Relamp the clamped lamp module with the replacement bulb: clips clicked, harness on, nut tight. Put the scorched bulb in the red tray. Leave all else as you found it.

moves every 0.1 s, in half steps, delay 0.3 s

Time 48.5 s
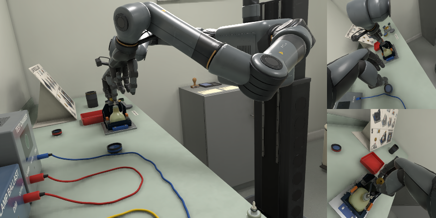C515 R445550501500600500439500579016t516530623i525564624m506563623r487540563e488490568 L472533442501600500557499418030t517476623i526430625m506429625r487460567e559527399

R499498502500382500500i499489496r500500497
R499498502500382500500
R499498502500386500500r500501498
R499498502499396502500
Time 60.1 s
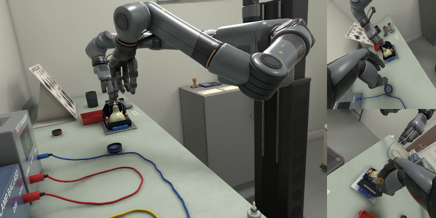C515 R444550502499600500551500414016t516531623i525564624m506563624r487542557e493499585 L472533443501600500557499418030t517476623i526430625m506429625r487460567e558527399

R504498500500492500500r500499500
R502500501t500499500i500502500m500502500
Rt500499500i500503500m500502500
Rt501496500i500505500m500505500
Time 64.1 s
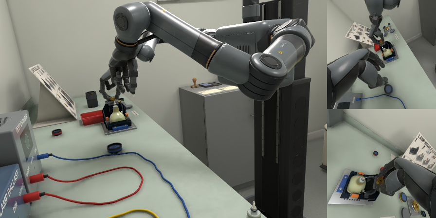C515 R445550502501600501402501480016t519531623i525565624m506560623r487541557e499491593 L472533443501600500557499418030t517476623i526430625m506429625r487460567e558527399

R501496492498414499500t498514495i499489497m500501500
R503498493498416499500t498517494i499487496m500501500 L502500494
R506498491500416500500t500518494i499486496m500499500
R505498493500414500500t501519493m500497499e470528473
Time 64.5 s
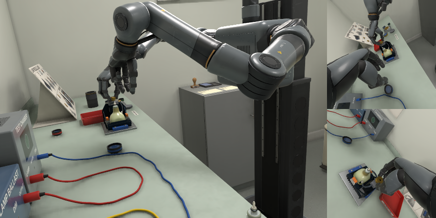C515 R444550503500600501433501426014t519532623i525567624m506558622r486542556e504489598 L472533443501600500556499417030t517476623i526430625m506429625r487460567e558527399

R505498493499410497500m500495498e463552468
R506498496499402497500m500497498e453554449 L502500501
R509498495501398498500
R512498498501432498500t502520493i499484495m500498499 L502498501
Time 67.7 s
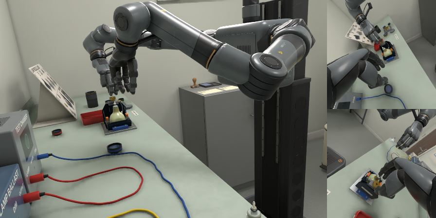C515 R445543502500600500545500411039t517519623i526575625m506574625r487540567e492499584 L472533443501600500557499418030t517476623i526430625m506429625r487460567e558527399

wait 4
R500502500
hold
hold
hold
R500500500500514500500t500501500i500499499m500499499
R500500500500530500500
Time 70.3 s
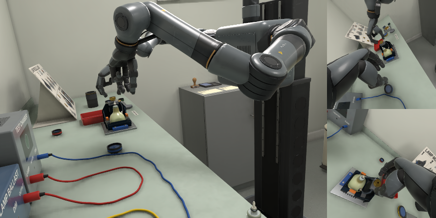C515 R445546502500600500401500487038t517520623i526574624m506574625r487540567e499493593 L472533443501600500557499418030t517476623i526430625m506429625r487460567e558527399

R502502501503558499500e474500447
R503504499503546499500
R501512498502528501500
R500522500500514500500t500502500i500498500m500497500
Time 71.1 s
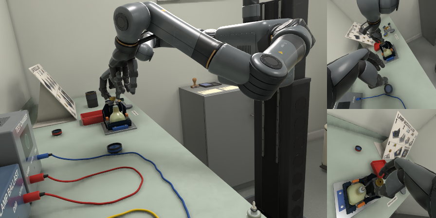C515 R445550501500600500413500550034t517521623i526572624m506571625r487540567e490496578 L472533443501600500557499418030t517476623i526430625m506429625r487460567e558527399

Rt500504500i500496500m500495500
R500500500t500504500m500495500
Rt500504500i500496500m500495500
Rt500499500m500494500
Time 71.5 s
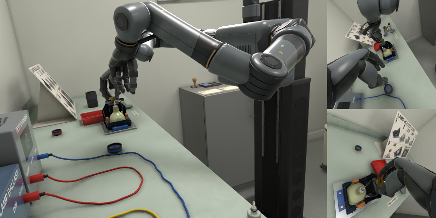C515 R445550501500600500413500549024t517526624i525568624m506565625r487540567e490496578 L472533443501600500557499418030t517476623i526430625m506429625r487460567e558527399

Ri500496501m500500499
Ri500496500m500500499
Rt500501500i500501500m500498499
Rt501511498i500496498m500493498r500500499
Rt502518495i499493497m500490496r500500497
Rt502519494i499491497m500489495
R500500500500492500500t502519494m500489495r500500497
R500500500500452500500r500500497
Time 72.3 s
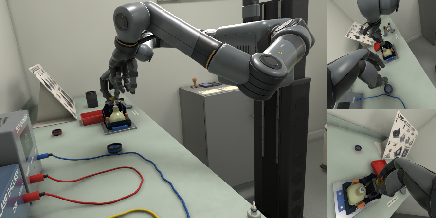C515 R445550501500600500413500549017t517528623i525563624m506561625r487540566e490496578 L472533443501600500557499418030t517476623i526430625m506429625r487460567e558527399

R500500500500408500500r500500497
R500498500500386500500t501520494i499490498m500489496r500500497e551484584
R501498496500384500500t499523492i499488496r500500497 L500500500
R502498494498390499500t499521493m500493497
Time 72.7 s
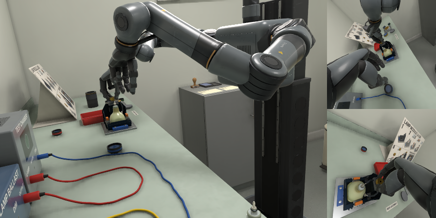C515 R445550502500600500401500516016t519529623i525564624m506559624r487540562e494496587 L472533443501600500557499418030t517476623i526430625m506429625r487460567e558527399

R504498491498400499500t500519494m500496498r500501497 L502500494
R504498489498406499500t502520493i499483494m500497498
R506498490498410499500t503522492i499481494
R508496490498414499500t504523491i498480493r500501499
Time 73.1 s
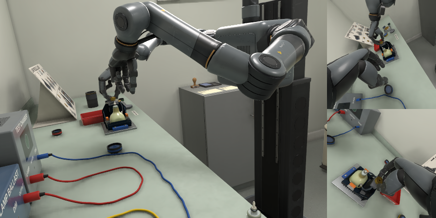C515 R444550503500600501420501440010t516532622i525566625m506552622r487541558e503493599 L472533443501600500556499417030t517476623i526430625m506429625r487460567e558527399

R510496491499414497500t506524491i498478492m500499500
R511498489499410497500i498477492m500499501r500501499
R514498493501404496500
R515498495501394496500 L502498501
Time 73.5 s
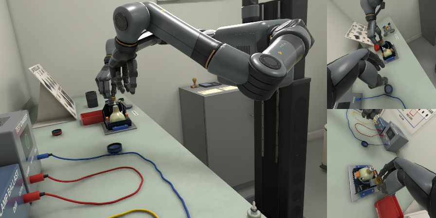C515 R443550503499600501473500404007t514534622i525566625m506549620r487542557e502494597 L472533443501600500557499418030t517476623i526430625m506429625r487460567e558527399

R516500498501384496500
R516500498501380496500t508524490i498476491m500502501e453524397
R515500500503390497500
R516500504503434497500m500506504
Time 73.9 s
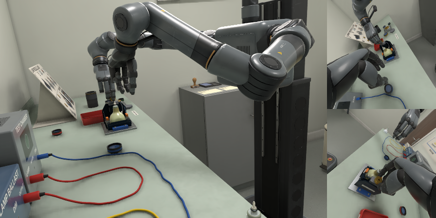C515 R443550502498600499547500412006t514534622i525567625m506548621r486543556e492501583 L472533442501600500557499418030t517476623i526430625m506429625r487460567e558527399

R513496510
R512486513t507524491i498480493m500494497 L505496509
R510476513
R509466510t507526490i499483495m500492495
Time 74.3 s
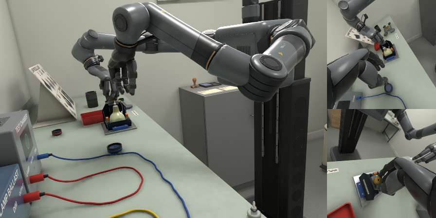C515 R443549500499600498584500446008t514533623i525564625m506551623r486543556e487503569 L472533441501600500557499418030t517476623i526430625m506429625r487460567e559527399

R507472509i499485495m500494497
R503486499t502515493i499491497m500493497 L503498499
hold
R500500494503498499500t499494504i500501502m500504503r500498511 L500502496
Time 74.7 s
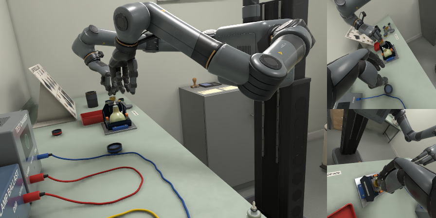C515 R444544502499600499584500446000t518545619i524555623m506548621r486543556e487501570 L472533443501600500556499417030t517476623i526430625m506429625r487460567e558527399

Rt499495504i500500502 L501500496
Rt499497503i500499501m500504503
Rt499500501i500497500m500502501r500500503
Rt501510497i500494498m500495498r500500499 L499500502
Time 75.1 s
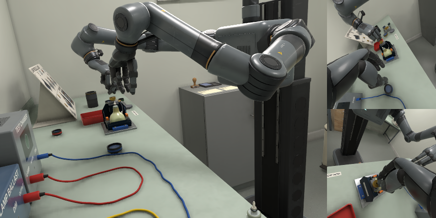C515 R444544501500600500585500447000t518542622i524556625m506549623r487540564e487501569 L472533442501600500556499417030t517476623i526430625m506429625r487460567e558527399

R499500502t502520491i499489495m500490494r500500497 L499500502
R499500504t503526487i499486494m500487493
Rr500500497
Rm500490494r500500497
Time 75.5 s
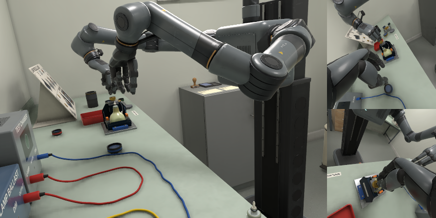C515 R444544501500600500585500447000t517543623i524553624m506549623r487541565e487501569 L472533442501600500557499418030t517476623i526430625m506429625r487460567e558527399

R501500503r500500497 L499500502
Rr500500497
R500500500t503517491i499490495m500495496r500500499
Rt501499498i500504499m500509500r500500502
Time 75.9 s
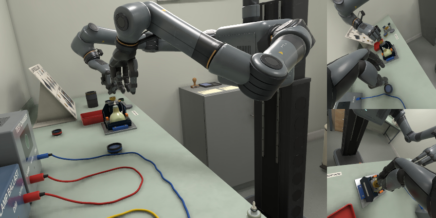C515 R444544502500600500585500447000t517545622i524553624m506548623r487541562e487501569 L472533443501600500557499418030t517476623i526430625m506429625r487460567e558527399

Rt500479502i501516501m500521502r500500506
Rt500474502i502519500m500525502r500500506
Ri502517501
hold
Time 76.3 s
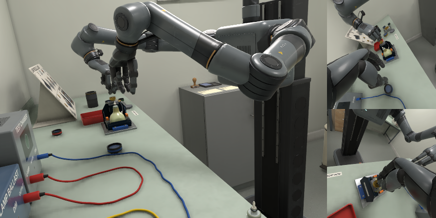C515 R444544502500600500585500447000t517542621i524558624m506556623r487540563e487501569 L472533443501600500557499418030t517476623i526430625m506429625r487460567e558527399

hold
Rm500501500
hold
hold
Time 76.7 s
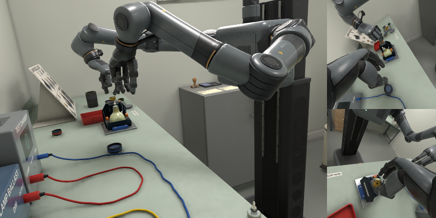C515 R444544502500600500585500447039t517519623i526575625m506575625r487541567e487501569 L472533443501600500557499418030t517476623i526430625m506429625r487460567e558527399

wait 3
R501500498
hold
hold
R500498500500502500500i500499500
R502498501500514500500t500501500m500499500
R502500501500526500500
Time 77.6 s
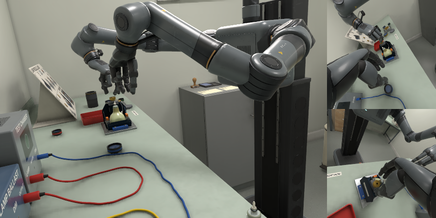C515 R444544502500600500585500447039t517519623i526575625m506575625r487541567e487501569 L472533443501600500557499418030t517476623i526430625m506429625r487460567e558527399

R502502501498540499500
R500502500498552499500e517488550
R499502502500564500500
R500502500500572500500
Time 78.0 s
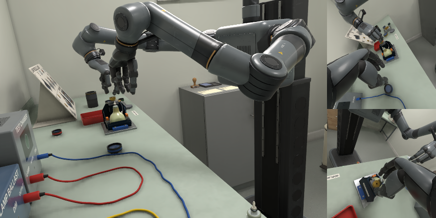C515 R444544502500600500577501436038t517519623i526574625m506574625r487541567e488501574 L472533443501600500557499418030t517476623i526430625m506429625r487460567e558527399

R502502501500576500500
R501502503499576502500
R500502500499578502500e541472555
R500502500497578501500
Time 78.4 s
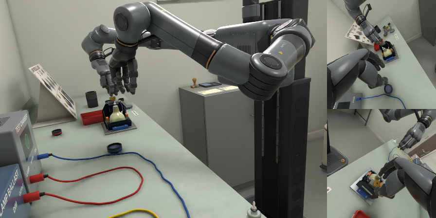C515 R444544502500600501537501407038t517520623i526574625m506574625r487541567e494497587 L472533443501600500557499418030t517476623i526430625m506429625r487460567e558527399

R503502499497578501500
R503502499500578500500
R501502498500578500500
R500502500499576502500
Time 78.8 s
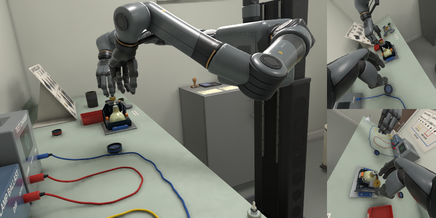C515 R445545502500600501479501402038t517520623i526574625m506574625r487541567e502492597 L472533443501600500557499418030t517476623i526430625m506429625r487460567e558527399

R500502500499576502500
R501504498499578502500
R501504498500578500500e478504474
R500504500502578501500
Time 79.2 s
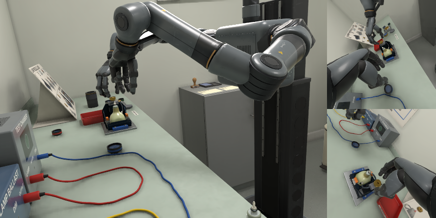C515 R445545502501600500428501430038t517520623i526574625m506574625r487541567e504492599 L472533443501600500557499418030t517476623i526430625m506429625r487460567e558527399

R500502500502578501500
R501502498502578501500
R498502499502574501500e465500441
R498500499502566501500
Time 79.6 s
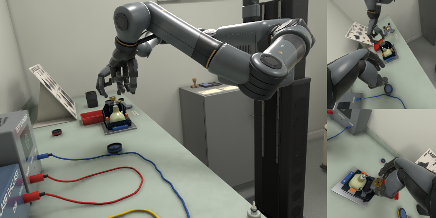C515 R445546502500600500402500482038t517520623i526574625m506574625r487541567e498493592 L472533443501600500557499418030t517476623i526430625m506429625r487460567e558527399

R500500500502556501500
R502504501502542501500
R502514501501526498500
R500520500501512498500t500502500i500496500m500497500
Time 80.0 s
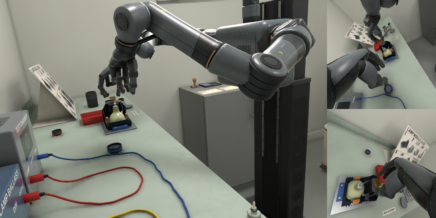C515 R445546501500600499406500534038t517520623i526574625m506574625r487541567e492494581 L472533443501600500557499418030t517476623i526430625m506429625r487460567e558527399

R500516500t500504500i499494500m500495500
Ri499494500m500495500
Rt500504500i499494500m500495500
Rt500503500i499494500m500495500
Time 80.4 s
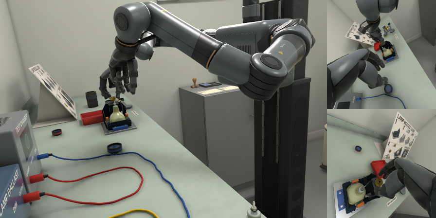C515 R445549501500600500413500549035t517520623i526572625m506573625r487541567e490495578 L472533443501600500557499418030t517476623i526430625m506429625r487460567e558527399

Rt500503500i499494499m500495500
Rt500504500i500498499m500495500
Rt500504500m500495500
Rt500504500m500495500
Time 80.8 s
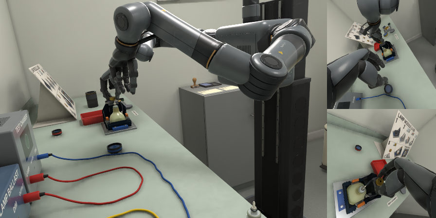C515 R445550501500600500413500549024t517525623i525565625m506566625r487541567e490495578 L472533443501600500557499418030t517476623i526430625m506429625r487460567e558527399

Rt500499500m500499500
Rt500509498i500494499m500495498r500500499
Rt501519494i499490497m500491495r500500497
Ri499490497
Rt502520494i499489497m500490496r500500497
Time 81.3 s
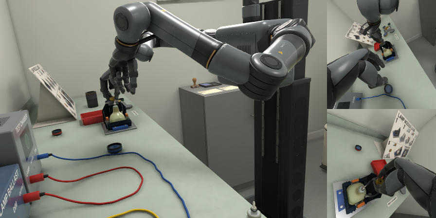C515 R445550501500600500413500549017t517529623i525564624m506561625r487541566e490495578 L472533443501600500557499418030t517476623i526430625m506429625r487460567e558527399

Rr500500497
Rt503520494m500490496r500500497
Rt503521493i499488496r500500497
R500498500500492500500m500489495r500500497
R500500500500452500500t503522493
R500500500500408500500t503523492r500501497
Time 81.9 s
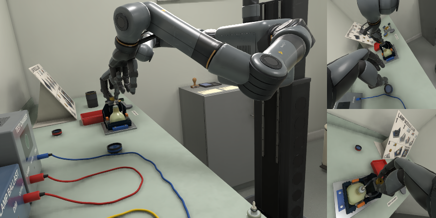C515 R445550501500600500413500549016t517530623i525563625m506561624r487541561e490495578 L472533443501600500557499418030t517476623i526430625m506429625r487460567e558527399

R503498499498386499500t502524491i499487495m500489495e551484584
R501498496498384499500t500527489i499484494
R501498492497392501500t500526490m500492496r500501499 L500500496
R504498491497400501500i498481494m500495498
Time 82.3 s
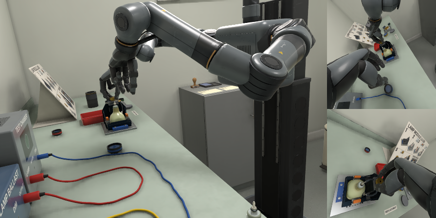C515 R445550502501600501400501505015t519530623i525564625m506558623r487541558e497494591 L472533443501600500557499418030t517476623i526430625m506429625r487460567e558527399

R504496489498406499500t503523491i498480493m500498499r500501499 L502500494
R505496487498410499500 L504500495
R507496488498412499500t505524491i498476491
R511498489501412498500
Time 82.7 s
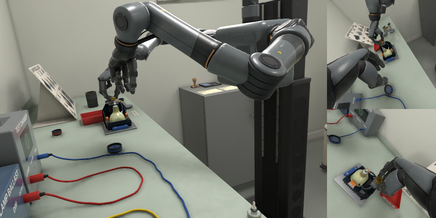C515 R444550503500600501425501433009t516534622i525567625m506551621r486542557e504492599 L472533443501600500556499417030t517476623i526430625m506429625r487460567e558527399

R513498490501410498500
R512498492499406497500m500502502
R514498493501396496500 L503498499
R517498496503384497500 L502498501
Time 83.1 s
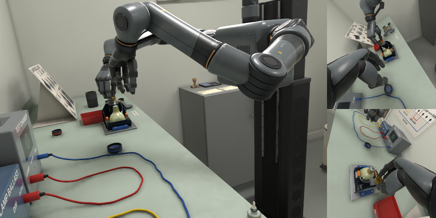C515 R443550503498600501481500402008t516533622i525566625m506549620r486543556e500495595 L472533443501600500557499418030t517476623i526430625m506429625r487460567e559527398

R515498500501378496500t508523491i498477492m500494496e448526393
R514500501502388494500e460516394
R514498503503434497500m500497498 L505498504
R512496507m500502502
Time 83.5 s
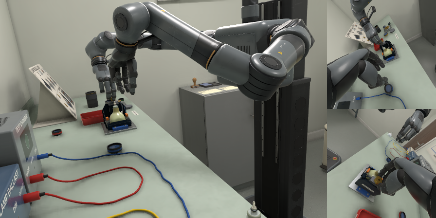C515 R443550501498600499557501418008t514534622i525566625m506550621r486543556e489501577 L472533442501600500557499418030t517476623i526430625m506429625r487460567e559527399

R511486511
R511476511503498497500
R510468508t508525490m500504502
R506474507t503519492i499487495m500497498 L504496501
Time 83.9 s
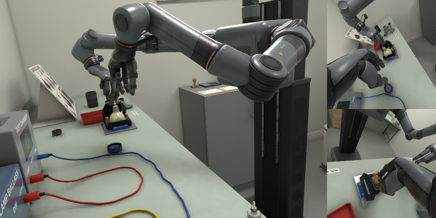C515 R443549500499600498584500446006t515533623i525565625m506545618r486543556e487502569 L472533442501600500557499418030t517476623i526430625m506429625r487460567e559527399

R500486500i499491497m500494497 L501500498
R499498497t501514494i499490497
R501500496t499493505i500501502m500503505r500497511 L500502496
R503498497500498500500i500499502
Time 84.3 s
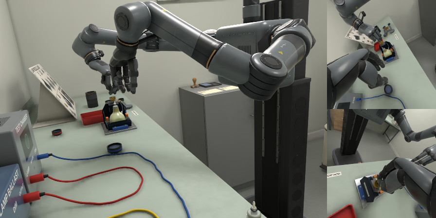C515 R444544502499600499584500446000t518546619i524555622m506549620r486543556e487500570 L472532443501600500556499417030t517476623i526430625m506429625r487460567e558527399

Rt499496504i500498501 L503498499
Rt499499501m500500501
Rt501512496i499493497m500494497r500501499 L500500500
Rt503523490i499488495m500489494r500500497
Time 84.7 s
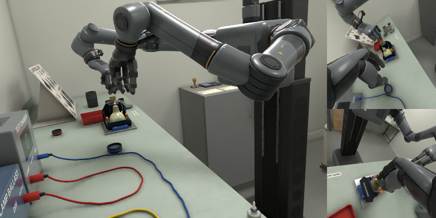C515 R444544501500600500585500447000t518542622i524556625m506550624r487540564e487500569 L472533443501600500557499417030t517476623i526430625m506429625r487460567e558527399

R499500502t504527487i499486494m500487492
Rm500489493r500500497 L499498502
R501502503i499486494r500500497
R501502503r500500497 L499500502
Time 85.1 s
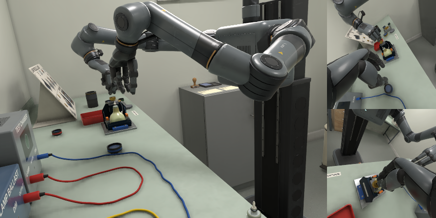C515 R444544501500600500585500447000t517544623i524553624m506548624r487540565e487500569 L472533442501600500557499418030t517476623i526430625m506429625r487460567e558527399

R499500502r500500497
Rr500500497
Rt503518491i499490495m500495496r500500499
Rt501499498i500504499m500509500r500500503
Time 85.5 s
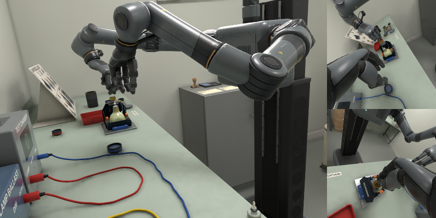C515 R444544502500600500585500447000t517545622i524553625m506548623r487540561e487501569 L472533443501600500557499418030t517476623i526430625m506429625r487460567e558527399

Rt500480501i501514500m500521501r500500506
Rt500474502i502517501m500524502r500500506
Ri502518501m500519502r500500504
hold
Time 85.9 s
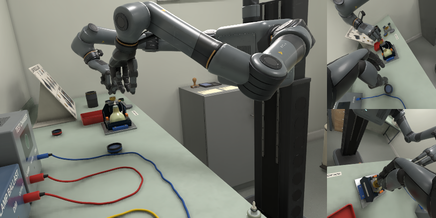C515 R444544502500600500585500447000t517544621i524556624m506552623r487540561e487501569 L472533443501600500557499418030t517476623i526430625m506429625r487460567e558527399

hold
hold
Rt500499500
hold
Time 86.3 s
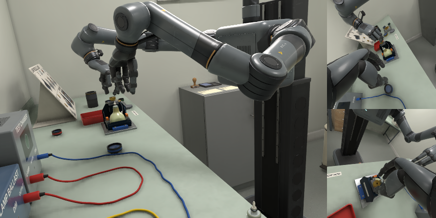C515 R444544502500600500585500447038t517520624i526575625m506574625r487540566e487501569 L472533443501600500557499418030t517476623i526430625m506429625r487460567e558527399

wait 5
R501498498
hold
hold
R502500501500502500500t500501500i500499500m500499500
R502500501500514500500
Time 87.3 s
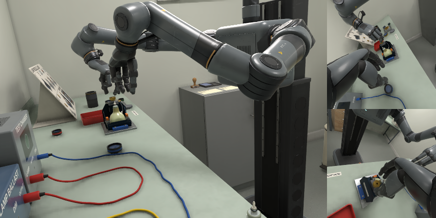C515 R444544502500600500585500447040t517519624i526575625m506575625r487540566e487501569 L472533443501600500557499418030t517476623i526430625m506429625r487460567e558527399

R500500500500526500500
R499500502500540500500i500499500
R499502502500552500500e517490550
R502502501500564500500
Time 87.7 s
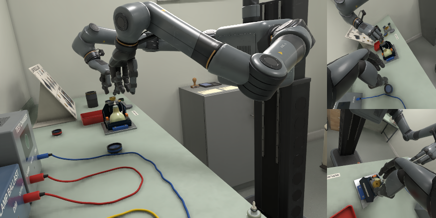C515 R444544502500600500579500439038t517519624i526575625m506574625r487540566e487500572 L472533443501600500557499418030t517476623i526430625m506429625r487460567e558527399

R502502501500572500500
R502502501500576500500
R502502501497576501500e539474560
R500502500497578501500
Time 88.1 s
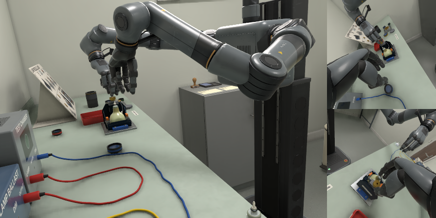C515 R444544502500600501543501410038t517520624i526574625m506574625r487540566e492498584 L472533443501600500557499418030t517476623i526430625m506429625r487460567e558527399

R500502500499578502500
R501502498500578500500
R501502498499578502500
R500502500499578502500
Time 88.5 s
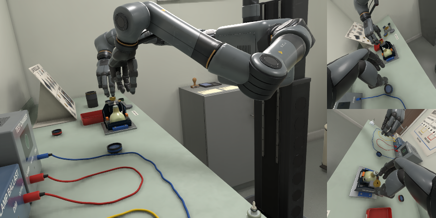C515 R445545502500600501486501401038t517520624i526574625m506574625r487540566e500493595 L472533443501600500557499418030t517476623i526430625m506429625r487460567e558527399

R500502500499578502500
R500502500499578502500
R501504498500578500500
R501502498500576500500e480500475
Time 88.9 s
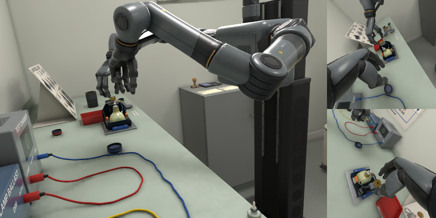C515 R445545502500600501433501426038t517520624i526574625m506574625r487540566e504491599 L472533443501600500557499418030t517476623i526430625m506429625r487460567e558527399

R500502500499578502500
R498502499501578503500
R501502498502578501500
R500502500503572499500
